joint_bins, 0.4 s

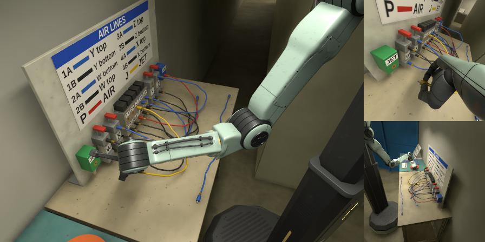R joints -84 23 79 -37 -103 123, 272 542 110, 15 32 -94, 77 -63 -10, 0, tips 22 42 128, 25 67 131, 8 54 75, -14 52 67. Torso joints 794. Base. Camera -246 604 762, 66 -36 -66, -48 -88 0

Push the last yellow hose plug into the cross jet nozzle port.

141 161 64 134 145 154 0 128 129 127 129 127 127 128 128 128 128 128 128 128 128 128 128
